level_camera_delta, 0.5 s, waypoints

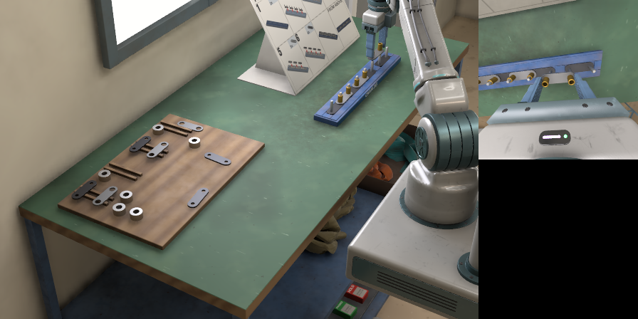R 367 972 1904, 1 100 0, 58 0 82, 63. Base. Camera 1058, -1 58 82, 100 2 0

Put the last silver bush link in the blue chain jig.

R504502503500497500489 B500500500
